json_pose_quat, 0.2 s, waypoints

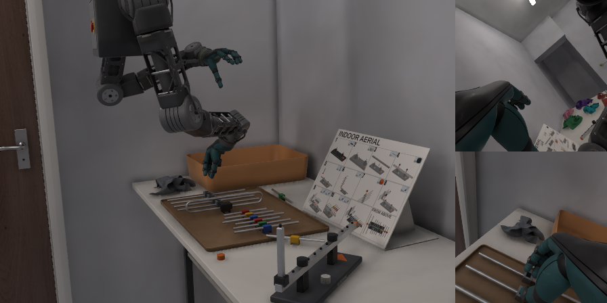R 280 111 111, -26 -4 -97, -10 99 -1, 23, tips 15 28 124, 24 66 126, 6 65 125, -10 40 66. L 359 121 459, 25 -66 -71, -24 67 -70, 96, tips 15 12 123, 21 -106 124, 4 -106 125, -13 -107 122. Base. Camera -186 -1776 579, 27 94 -20, 96 -28 -4
{"right": {"position": [0.280, 0.111, 0.111], "rotation": [0.130, 0.049, -0.990, 0.012], "gripper": 0.023, "thumb": [0.015, 0.028, 0.124], "index": [0.024, 0.066, 0.126], "middle": [0.006, 0.065, 0.125], "ring": [-0.010, 0.040, 0.066]}, "left": {"position": [0.359, 0.121, 0.459], "rotation": [0.069, -0.162, 0.911, -0.374], "gripper": 0.096, "thumb": [0.015, 0.012, 0.123], "index": [0.021, -0.106, 0.124], "middle": [0.004, -0.106, 0.125], "ring": [-0.013, -0.107, 0.122]}, "base": [0.000, 0.000, 0.000]}

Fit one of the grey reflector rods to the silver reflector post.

{"right": {"position": [0.284, 0.155, 0.109], "rotation": [0.132, 0.041, -0.990, 0.008], "index": [0.025, 0.066, 0.126], "middle": [0.007, 0.065, 0.124], "ring": [-0.010, 0.040, 0.065]}, "left": {"rotation": [0.068, -0.162, 0.911, -0.374]}}
